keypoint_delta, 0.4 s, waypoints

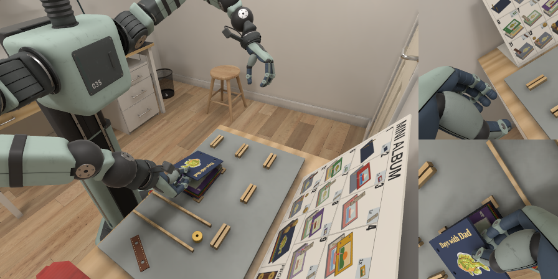R -93 454 424, 56 24 80, 2 95 -30, 0, tips 13 33 104, 18 45 105, 4 43 104, -11 40 102. L 121 340 684, -23 91 -35, -83 0 56, 30, tips 13 -18 104, 18 -61 105, 3 -61 105, -11 -61 102. Base. Camera 534, -5 63 77, 100 8 0

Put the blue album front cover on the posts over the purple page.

R498504497501496501501505498t498510496i499495498m499499500r500498499 L500500500496500502504500497t500500500i500500500m500500500r500500500 B500500500
